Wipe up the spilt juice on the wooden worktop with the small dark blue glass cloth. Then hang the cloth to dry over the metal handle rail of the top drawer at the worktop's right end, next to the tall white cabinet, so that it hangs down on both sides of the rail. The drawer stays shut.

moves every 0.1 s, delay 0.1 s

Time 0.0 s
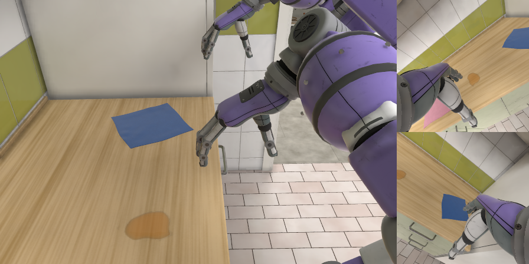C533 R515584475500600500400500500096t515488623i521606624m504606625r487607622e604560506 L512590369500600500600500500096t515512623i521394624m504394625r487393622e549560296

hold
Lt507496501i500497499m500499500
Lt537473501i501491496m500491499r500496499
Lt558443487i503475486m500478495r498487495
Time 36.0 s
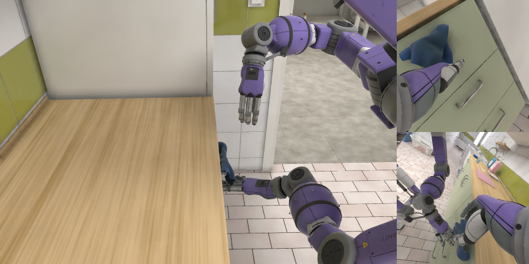C533 R534625462500600500476500403048t515515625i521578625m504578626r487579621e604586512 L530700450468594513587534464028t555396575i526359600m504347602r482355597e570653359

L514502499m497493488
L519504499m500496493r501500500
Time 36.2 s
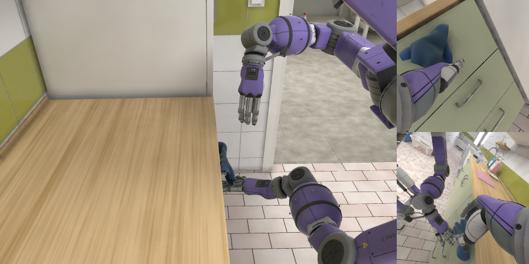C533 R534625462500600500476500403048t515515625i521578625m504578626r487579621e604586512 L531700450469594512587533465030t555396575i526359600m503344599r481355598e570653359

L523506496m502500500e518511495
L529510491m502502503e525515491
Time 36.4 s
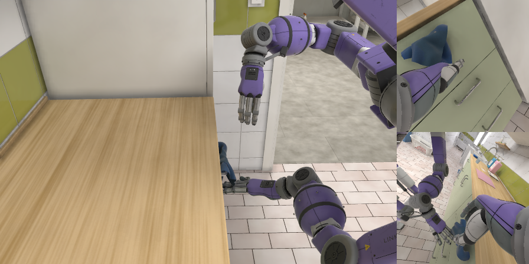C533 R534625462500600500476500403048t515515625i521578625m504578626r487579621e604586512 L535701449469594512588533465031t555396575i526359600m502342596r481355598e572654359

L532511485r501500500e530518484
L531511478e527516478
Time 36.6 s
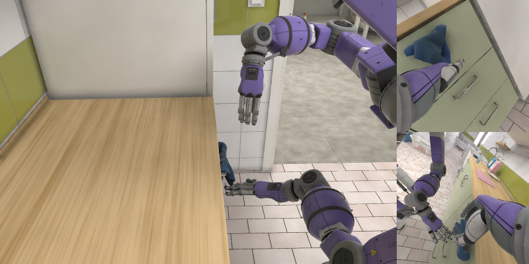C533 R534625462500600500476500403048t515515625i521578625m504578626r487579621e604586512 L541703448470595512588532465030t555396575i526359600m503344599r482355598e577657357

L529508470m501500500e519513470
L523504465e511508464
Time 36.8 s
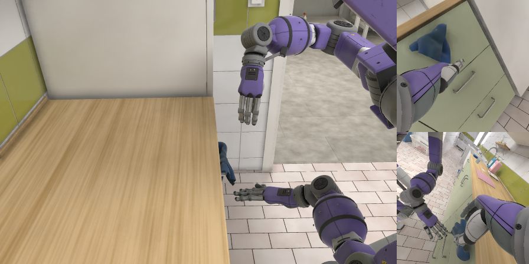C533 R534625462500600500476500403048t515515625i521578625m504578626r487579621e604586512 L548705443470595512588532465030t555396575i526359600m504344600r482355598e583661352

L518502465e507506466
L513501472e505503472
